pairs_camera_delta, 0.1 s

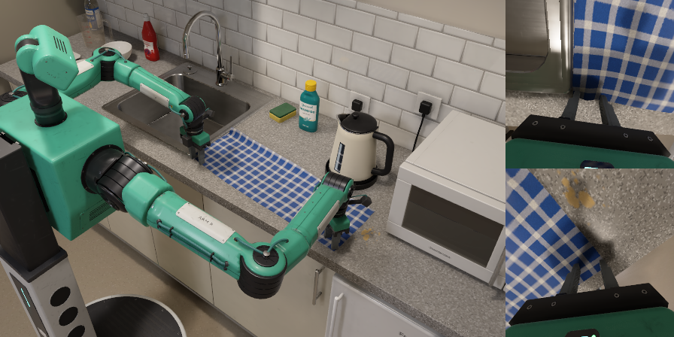R 233 211 1507, 2 77 63, 32 59 -74, 38. L -199 -37 1820, 2 77 64, 70 45 -56, 38. Camera 1139, -1 -77 -64

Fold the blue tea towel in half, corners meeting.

R: position x=+0 y=+1 z=+2 rotation rx=-0.1 ry=-0.1 rz=+0.0 | L: position x=-1 y=+2 z=+2 rotation rx=+0.0 ry=-0.2 rz=+0.1 grip=+1
